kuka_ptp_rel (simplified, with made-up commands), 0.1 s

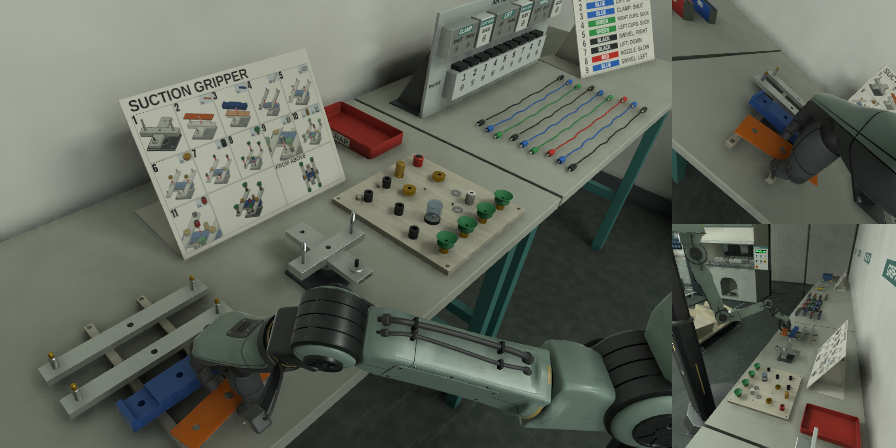R joints 25 7 98 -21 -69 31, 562 -286 33, 5 -7 -100, 57 -82 8, 23, tips 20 27 148, 20 85 150, 8 53 83, -13 48 74. Torso joints 749. Base. Camera 611 142 669, -32 -71 -62, -93 36 6

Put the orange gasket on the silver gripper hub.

PTP_REL {A1 1.99, A2 -0.14, A3 2.52, A4 0.99, A5 -1.80, A6 -1.93}
GRIP(8.1)
SET_index({index_x 0.5, index_y -1.2, index_z 0.2})
